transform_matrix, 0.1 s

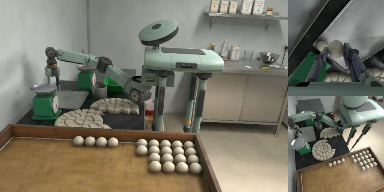R 822 -73 116, -1 0 -100, -71 -71 0, 44. Base. Camera 216 1521 717, -1 -93 -36, -100 -1 6
matrix: 0.709 -0.705 -0.008 0.822 -0.705 -0.709 0.003 -0.073 -0.008 0.003 -1.000 0.116; gripper: 0.044
base: 0.000 0.000 0.000

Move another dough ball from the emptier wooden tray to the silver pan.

matrix: 0.713 -0.701 0.003 0.838 -0.701 -0.713 -0.001 -0.075 0.003 -0.001 -1.000 0.083
